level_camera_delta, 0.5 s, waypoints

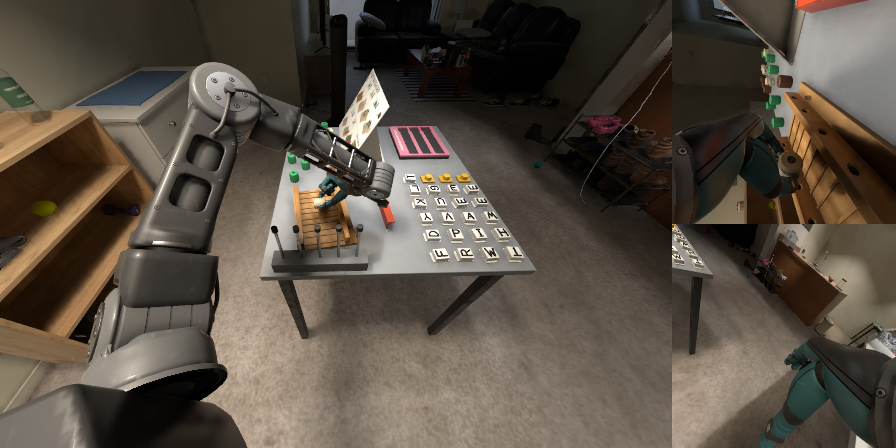R 409 397 -280, 0 100 0, 89 0 45, 96, tips 15 -12 123, 21 106 124, 4 106 125, -13 107 122. L -46 488 525, -73 67 -13, 17 0 -98, 18, tips 16 -24 124, 15 -68 125, 6 -45 63, -10 -43 55. Base. Head 63 49. Camera 560, 0 75 66, 100 0 0

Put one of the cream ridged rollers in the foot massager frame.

R500501500500500500500 L500516500500500499485t501486497i502515496m500500500r500500500 B500500500 E499500
